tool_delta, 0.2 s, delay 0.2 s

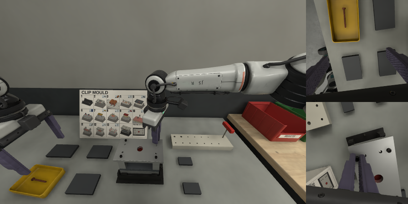R 13 365 296, 0 100 0, -43 0 -90, 9. L -400 349 231, 0 100 0, 3 0 100, 128. Base. Camera 526, 0 51 86, 100 0 0

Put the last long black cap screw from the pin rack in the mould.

R501500502500500600492 L500500500 B500500500
